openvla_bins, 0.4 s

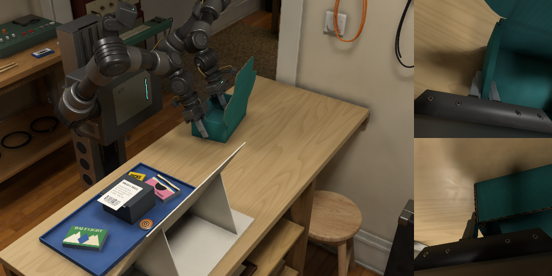R -2 -21 1805, 41 83 37, 39 -53 75, 20. L 81 -123 1975, 40 84 36, -40 51 -76, 9. Base. Camera 1879, -1 -83 -56

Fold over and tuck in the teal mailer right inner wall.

130 126 131 128 129 128 11 128 128 128 128 128 128 15 128 128 128
